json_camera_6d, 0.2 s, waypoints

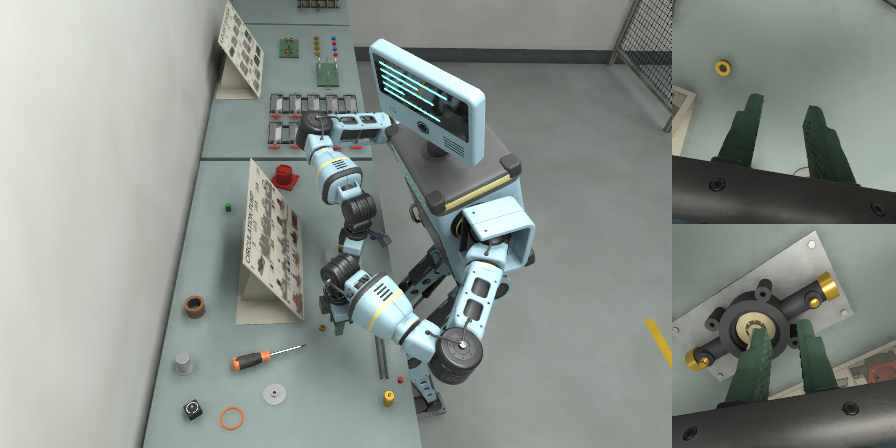R 50 110 1504, -4 71 70, -25 67 -70, 22. L 1 257 1357, -4 71 71, 28 69 -67, 34. Base. Camera 1260, 4 -71 -70
{"right": {"position": [0.050, 0.110, 1.504], "rotation": [0.968, 0.204, -0.149, -0.249, 0.671, -0.698], "gripper": 0.022}, "left": {"position": [0.001, 0.257, 1.357], "rotation": [0.959, -0.169, 0.227, 0.280, 0.686, -0.671], "gripper": 0.034}, "base": [0.000, 0.000, 0.000]}

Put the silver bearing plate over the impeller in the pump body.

{"right": {"position": [0.050, 0.110, 1.504], "rotation": [0.968, 0.204, -0.149, -0.249, 0.672, -0.697], "gripper": 0.022}, "left": {"position": [0.001, 0.258, 1.357], "rotation": [0.959, -0.170, 0.225, 0.280, 0.686, -0.671], "gripper": 0.034}, "base": [-0.003, 0.032, -0.049]}
